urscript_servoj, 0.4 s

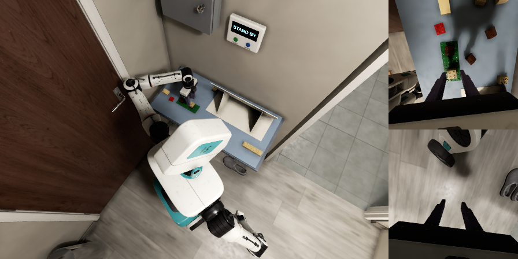R joints 24 42 -106 66 -146 24 -49, 190 -340 440, 0 0 -100, 87 50 0, 50. L joints 79 90 -79 113 92 -88 -42, 359 438 946, 2 -5 -100, 91 41 0, 45. Torso joints 380. Base. Camera -14 -182 2128, 21 34 -92, 82 -57 -2
servoj([0.4264, 0.7350, -1.8578, 1.1511, -2.5436, 0.4115, -0.8630]) # right
rq_move(155) # right
servoj([1.3752, 1.5701, -1.3740, 1.9784, 1.6080, -1.5342, -0.7406]) # left
rq_move(166) # left
set_torso([0.380])
set_base([0.000, 0.000, 0.0000])

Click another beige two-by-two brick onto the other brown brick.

servoj([1.3652, 1.5920, -1.3627, 1.8892, 1.6120, -1.5209, -0.6441]) # left
set_base([0.000, 0.000, 0.0002])
